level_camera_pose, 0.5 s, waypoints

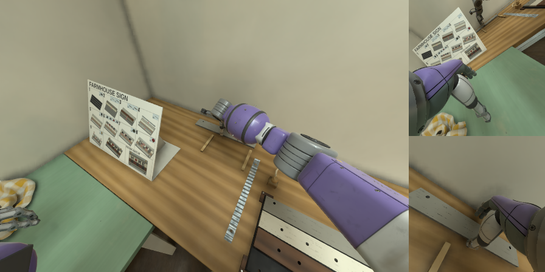R 109 497 519, 1 100 2, 51 -2 86, 66, tips 15 6 124, 23 87 126, 6 88 125, -10 40 66. L -458 392 28, 0 100 0, -50 0 -86, 96, tips 15 12 123, 21 -106 124, 4 -106 125, -13 -107 122. Base. Head 0 47. Camera 500, 0 73 69, 100 0 0
R527624380501600502551498586066t500500500i500500500m500500500r500500500 L386598257500600500450500414096t500500500i500500500m500500500r500500500 B500500500 E500500

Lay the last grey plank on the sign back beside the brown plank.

R527628380501600502551497586059t501505500i500496500m500495500
